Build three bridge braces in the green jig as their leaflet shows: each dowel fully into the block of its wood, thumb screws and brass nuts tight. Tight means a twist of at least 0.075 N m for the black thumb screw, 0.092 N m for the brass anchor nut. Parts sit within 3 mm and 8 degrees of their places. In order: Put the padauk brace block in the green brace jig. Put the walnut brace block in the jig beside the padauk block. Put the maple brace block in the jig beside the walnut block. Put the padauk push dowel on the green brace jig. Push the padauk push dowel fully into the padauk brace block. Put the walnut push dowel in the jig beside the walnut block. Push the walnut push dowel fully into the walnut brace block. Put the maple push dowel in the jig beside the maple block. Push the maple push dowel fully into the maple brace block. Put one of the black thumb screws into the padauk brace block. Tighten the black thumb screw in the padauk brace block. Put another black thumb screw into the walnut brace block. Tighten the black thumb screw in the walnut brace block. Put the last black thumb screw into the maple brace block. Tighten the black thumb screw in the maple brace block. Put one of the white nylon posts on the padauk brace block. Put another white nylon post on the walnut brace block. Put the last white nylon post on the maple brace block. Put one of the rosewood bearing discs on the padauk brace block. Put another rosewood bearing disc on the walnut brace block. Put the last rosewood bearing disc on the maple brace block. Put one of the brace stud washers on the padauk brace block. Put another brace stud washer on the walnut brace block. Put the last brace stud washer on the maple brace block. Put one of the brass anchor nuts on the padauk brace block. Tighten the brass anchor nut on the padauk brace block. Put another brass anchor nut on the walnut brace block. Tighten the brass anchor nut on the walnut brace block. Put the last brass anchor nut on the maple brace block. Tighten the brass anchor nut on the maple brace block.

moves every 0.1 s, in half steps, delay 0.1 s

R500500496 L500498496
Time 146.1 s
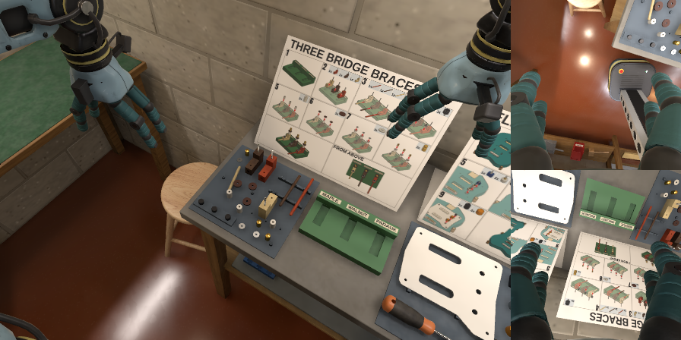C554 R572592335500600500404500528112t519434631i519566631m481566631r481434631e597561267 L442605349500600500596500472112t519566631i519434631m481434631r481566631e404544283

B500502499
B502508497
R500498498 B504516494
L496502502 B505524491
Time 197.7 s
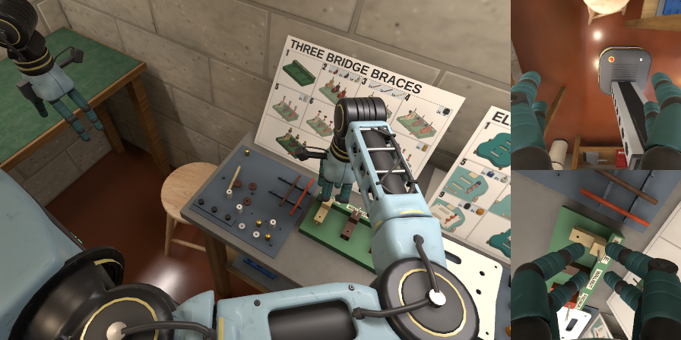C554 R542648345500600500505500600021t518481630i519518630m481517630r481482630e540589268 L401628376500600500585500447112t519566631i519434631m481434631r481566631e332544361

R449508511500394500500t500504501i500497501
R449520511500394500500t500506498i500492497m500491497r500508497
R451536511500396500500t500502500i500498500m500499500r500502500
R455550510500404500500m500501500e495514524
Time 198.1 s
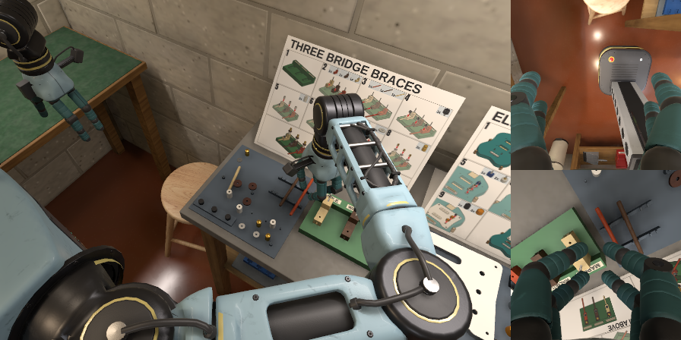C554 R534650347500600500447500585012t518485630i519514630m481513630r481486630e539589270 L401628376500600500585500447112t519566631i519434631m481434631r481566631e332544361

R465566508500424500500
R475570505500448500500
R486558501500470500500
R492540500
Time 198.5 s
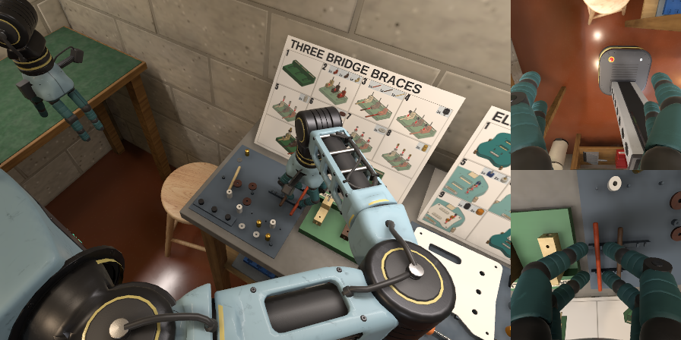C554 R529661349500600499418501557014t518485631i519515631m481515631r481485631e539592274 L401628376500600500585500447112t519566631i519434631m481434631r481566631e332544361

hold
R498508498
R500502498
hold
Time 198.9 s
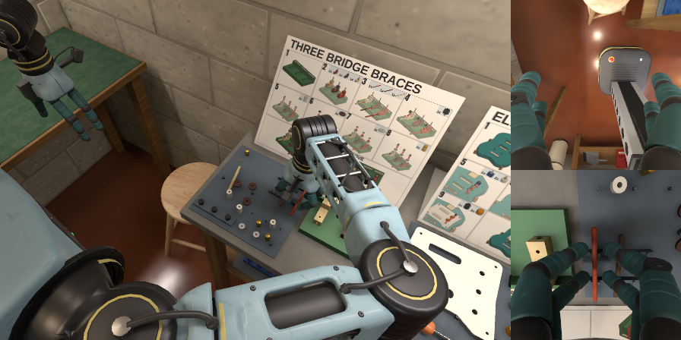C554 R528664349500600499415501553015t518485631i519515631m481515631r481485631e538594274 L401628376500600500585500447112t519566631i519434631m481434631r481566631e332544361

hold
R497490497
R491480496502502502500
R476466493
R457454491
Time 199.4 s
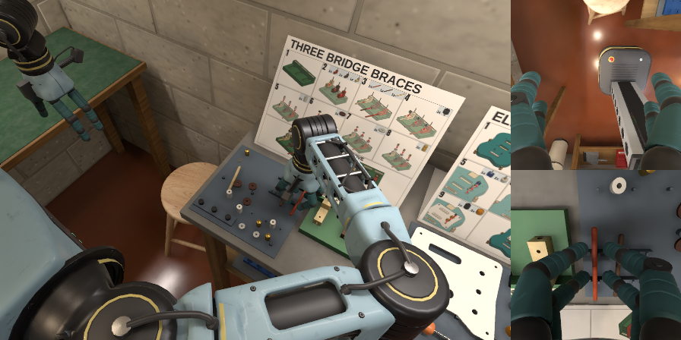C554 R528663349500600500415500553015t518485631i519515631m481515631r481485631e538594274 L401628376500600500585500447112t519566631i519434631m481434631r481566631e332544361

R433442486
R412436480
R394436476
R384438476e498478519
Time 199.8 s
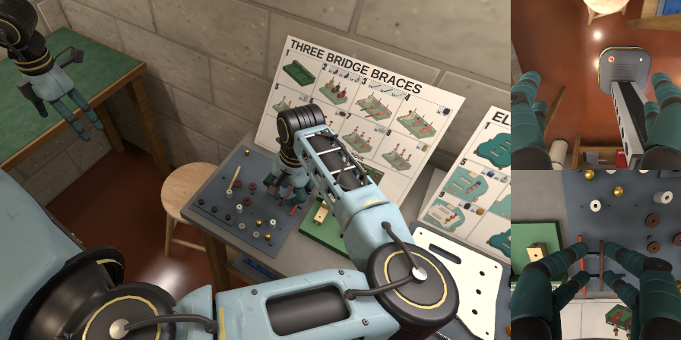C554 R519655347500600501416499554015t518485631i519515631m481515631r481485631e539591273 L401628376500600500585500447112t519566631i519434631m481434631r481566631e332544361

R380444475e496478528
R382452474
R392464474
R407478479
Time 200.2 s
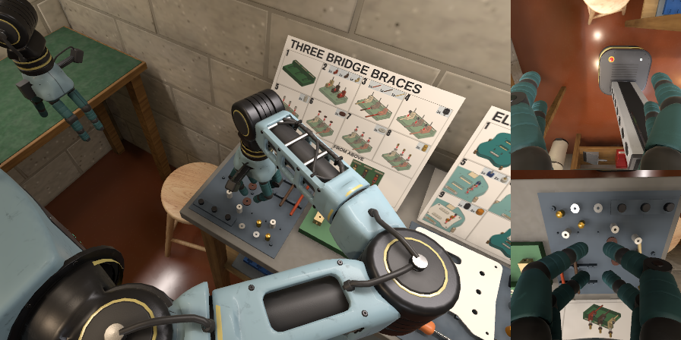C554 R500646343500600501416500554015t518485631i519515631m481515631r481485631e538588276 L401628376500600500585500447112t519566631i519434631m481434631r481566631e332544361

R437496485
R465510489
R484512493
hold
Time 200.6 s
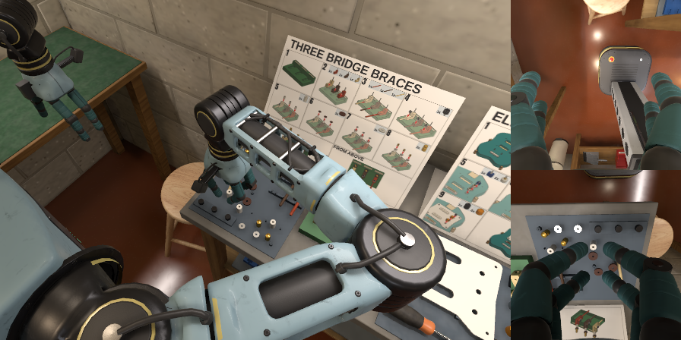C554 R488644341500600501416500554015t518485631i519515631m481515631r481485631e537588281 L401628376500600500585500447112t519566631i519434631m481434631r481566631e332544361

hold
R500500498
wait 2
Rt500498501i500502501m500503501r500497501
Rt500486504i500515504m500515504r500485504
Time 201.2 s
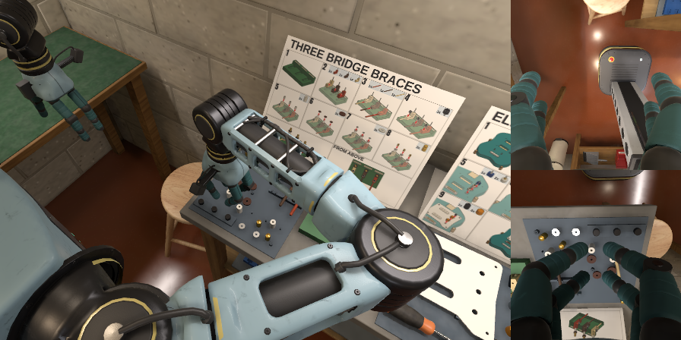C554 R487645341500600500416499554015t518484631i519515631m481515631r481485631e537588282 L401628376500600500585500447112t519566631i519434631m481434631r481566631e332544361

Rt500468504i500533504m500533504r500467504
Rt500460500i500543500m500542500r500458500
Rt500464495i500538496m500538496r500462496
Rt500478495
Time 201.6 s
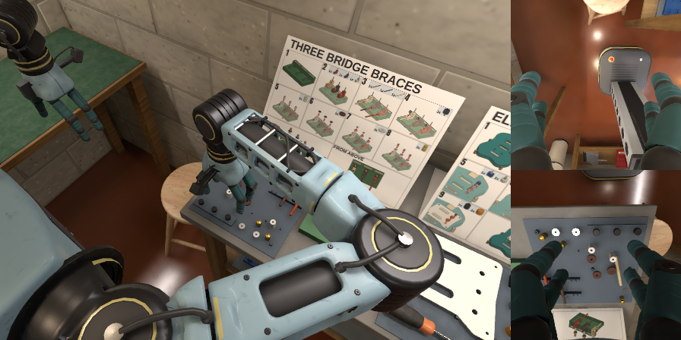C554 R487645341500600500416499554083t518449635i519549635m481548635r481452635e537588282 L401628376500600500585500447112t519566631i519434631m481434631r481566631e332544361

Rm500512497r500488497
hold
hold
R508500500502498498500
R519500502503498495500
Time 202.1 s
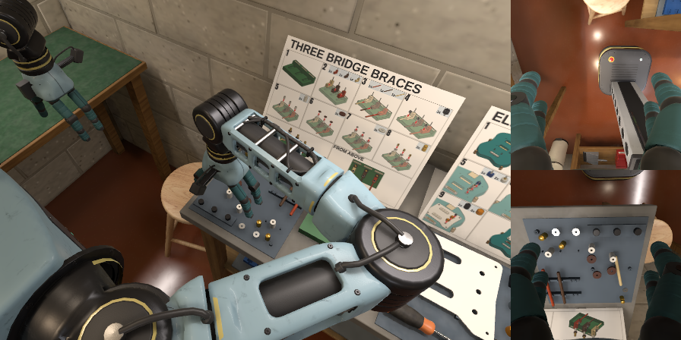C554 R487645341500600500416499554112t518434631i519565631m481566631r481434631e537588282 L401628376500600500585500447112t519566631i519434631m481434631r481566631e332544361

R540504504509498492500
R561506507514498491500t500506500i500494500m500494500r500506500
R586512510522500487500t500512500i500488500m500488500r500512500
R605518514527500484500t500512500i500488500m500488500r500512500
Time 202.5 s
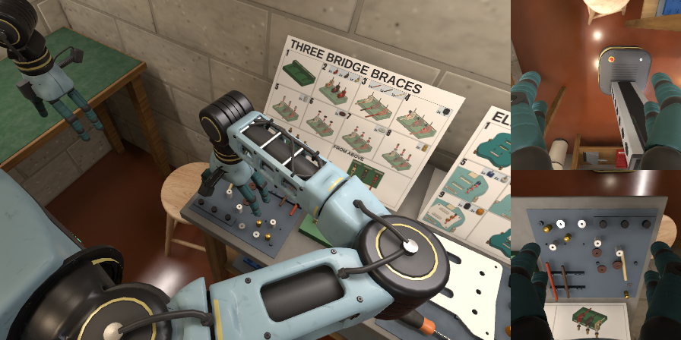C554 R493645342503600504415500553112t518435631i519565631m481565631r481435631e538588278 L401628377500600500585500447112t519566631i519434631m481434631r481566631e332544361

R618528515529500482500t500511500i500489500m500489500r500511500
R622538517530500479500t500512500i500489500m500489500r500511500
R618552515528500480500t500512495i500489496m500489497r500511497
R607562514527500482500t500512489i500489491m500489492r500511492
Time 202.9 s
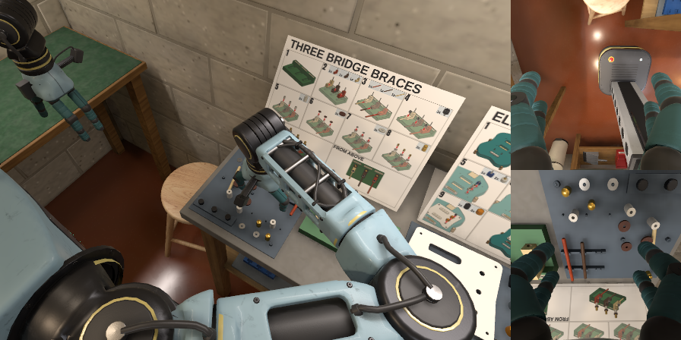C554 R511650345512597519415500553083t518451631i519550631m481551631r481449631e540590267 L401628376500600500585500447112t519566631i519434631m481434631r481566631e332544361

R582570509521500485500t500516482i500485484m500486485r500514485
R556570504516500490500t500513485i500485484m500485483r500515483e499514478
R531560500t500510489i500488487m500487486r500513486
R512544499505500497500t500508494i500491491m500491490r500509490
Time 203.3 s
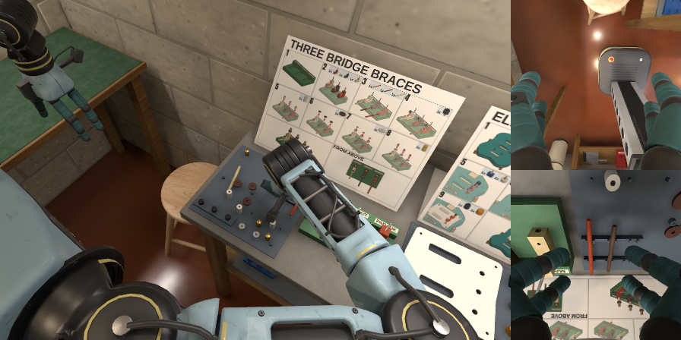C554 R526660347519593531415500553047t519470615i519533618m481534619r481466619e540593260 L401628376500600500585500447112t519566631i519434631m481434631r481566631e332544361

Rt500509497i500492495m500491495r500509495
Rt500510499i500491497m500491497r500509497
Rt500505500i500490499m500490499r500510499
Rt500505500i500494499m500494499r500506499
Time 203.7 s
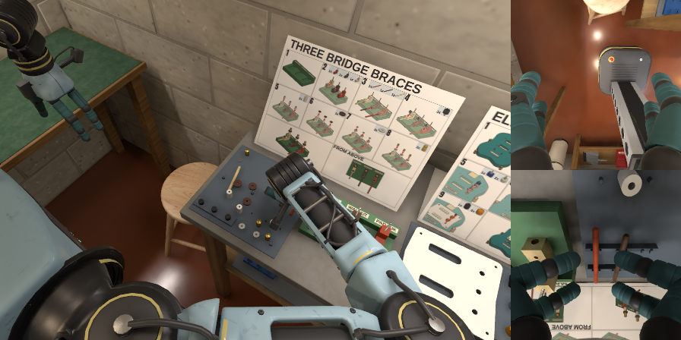C554 R528666347521592533415500553026t519481609i519523610m481522610r481478610e540594259 L401628376500600500585500447112t519566631i519434631m481434631r481566631e332544361

R500500498t500504500i500495500m500495500r500505500
Rt500502499i500498499m500498499r500502499
R498496498t500501500i500498500m500498500r500502500
R496488499t500503499i500496498m500496498r500504498
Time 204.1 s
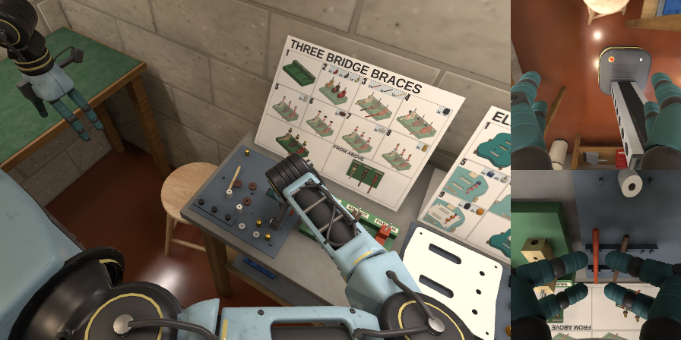C554 R528666347521592533415500553014t519486609i519516609m481516609r481484609e540594259 L401628376500600500585500447112t519566631i519434631m481434631r481566631e332544361

R487476497498502500500t500501500i500498500m500498500r500502500
R472462494495502503500
R453448492489502506500
R428436489482500512500
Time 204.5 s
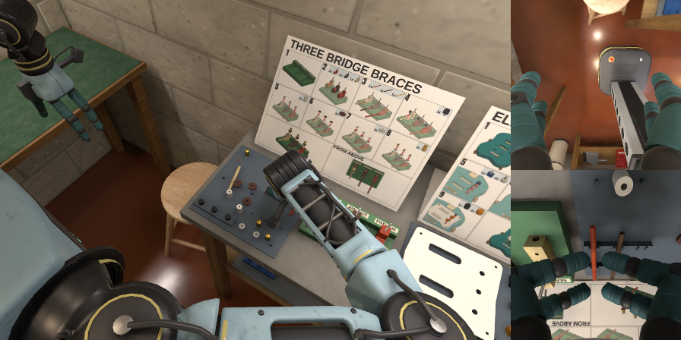C554 R526663347520593532415500553010t519487609i519513608m481513608r481487608e540593260 L401628376500600500585500447112t519566631i519434631m481434631r481566631e332544361

R409432485477500515500
R392430482473498516500
R386434482471500517500
R381440481469500519500
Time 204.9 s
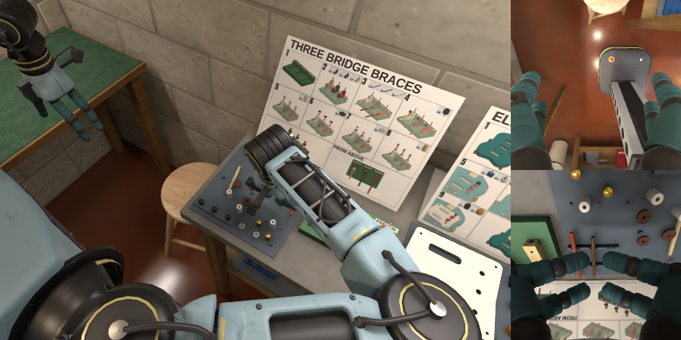C554 R513653345514597522416500554010t519487609i519513609m481513609r481487609e540590265 L401628376500600500585500447112t519566631i519434631m481434631r481566631e332544361

R385450480471500518500e484480579
R396464482473498516500
R417480483478498513500
R446500489486500509500
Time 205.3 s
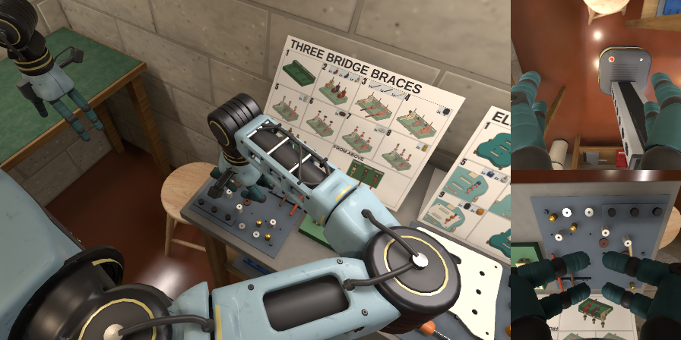C554 R494644342504600507416500554010t519487609i519513609m481513609r481487609e538587277 L401628376500600500585500447112t519566631i519434631m481434631r481566631e332544361

R472510494
hold
R495506495
R497502497
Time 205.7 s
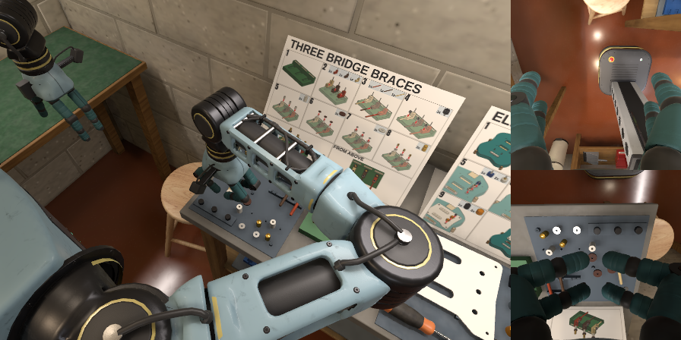C554 R488645341501600500416500554010t519487609i519513609m481513609r481487609e536588282 L401628376500600500585500447112t519566631i519434631m481434631r481566631e332544361

hold
hold
Rt500499502i500501502m500501502r500499502
Rt500490511i500509511m500509511r500491511
Rt500473521i500528521m500528521r500472521
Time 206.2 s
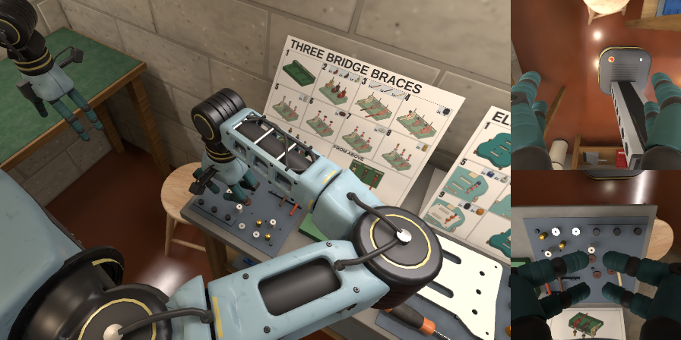C554 R487645341500600500416500554012t519486610i519514610m481514610r481486610e536588282 L401628376500600500585500447112t519566631i519434631m481434631r481566631e332544361

Rt500456520i500539521m500539521r500461521
Rt500461511i500542512m500542512r500458512
Ri500527504m500527504r500473504
Rt500489499i500517499m500517499r500483499
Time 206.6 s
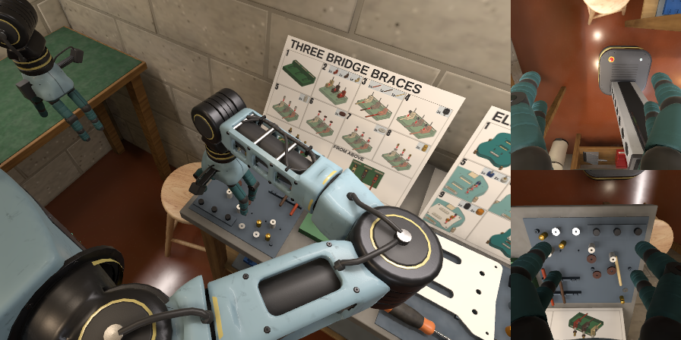C554 R487645341500600500416500554097t519441632i519555633m481555633r481445632e536588282 L401628376500600500585500447112t519566631i519434631m481434631r481566631e332544361

Rt500495499
hold
R504500499
R514502499
